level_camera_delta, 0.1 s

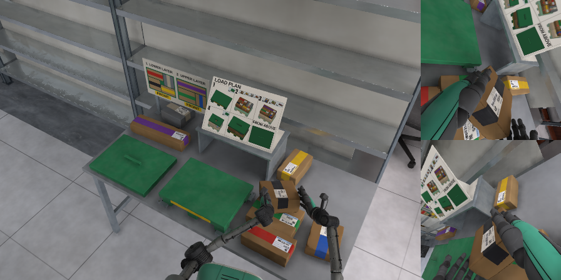R 317 1406 1045, -90 23 36, 42 36 83, 30, tips 56 104 74, 27 143 97, 4 155 100, -18 146 96, -39 122 86. L 277 1399 1056, 82 31 49, 58 -50 -65, 29, tips 56 -104 74, 27 -143 96, 4 -153 103, -18 -145 97, -40 -125 82. Base. Camera 1643, -2 70 72, 100 3 0

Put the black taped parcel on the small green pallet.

R482497498501494505499t501500500i500500500m499500500r507473521l501495505 L511496496501504494485t501500500i500500500m497510509r504516515l500505506 B500500502
